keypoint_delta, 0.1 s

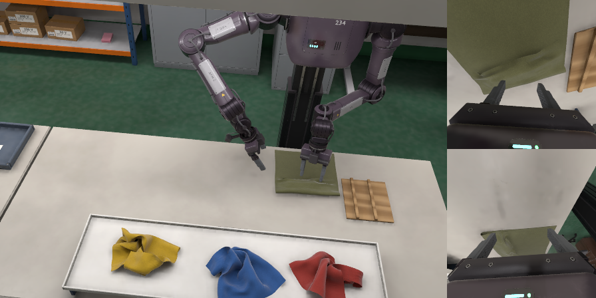R 201 1262 1176, 49 87 -4, 8 0 100, 110. L 390 1259 1078, -5 95 -30, 90 -9 -43, 68. Base. Camera 2130, 2 72 69, 100 -3 0

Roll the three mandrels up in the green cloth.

R515496509488507501488507501 L512498509491499498510503513
